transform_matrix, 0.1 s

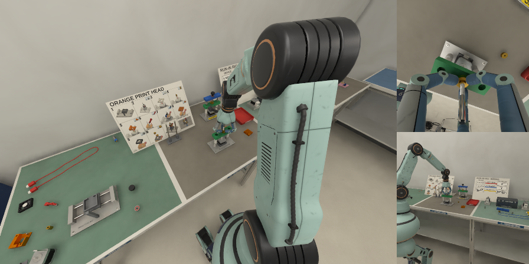R 394 -202 113, 0 0 -100, -6 -100 0, 18, tips 0 -18 133, 15 7 133, -15 10 133. Base. Head -31 48. Camera 41 169 652, 57 -34 -74, -52 -86 0
matrix: 0.998 -0.056 0.003 0.394 -0.056 -0.998 -0.003 -0.202 0.003 0.003 -1.000 0.113; gripper: 0.018; thumb: 0.000 -0.018 0.133; index: 0.015 0.007 0.133; middle: -0.015 0.010 0.133
base: 0.000 0.000 0.000
head: -0.541 0.838

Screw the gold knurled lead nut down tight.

matrix: 0.998 -0.060 0.003 0.394 -0.060 -0.998 -0.003 -0.202 0.004 0.003 -1.000 0.114; gripper: 0.003; thumb: 0.000 -0.018 0.132; index: 0.014 0.007 0.132; middle: -0.014 0.009 0.132
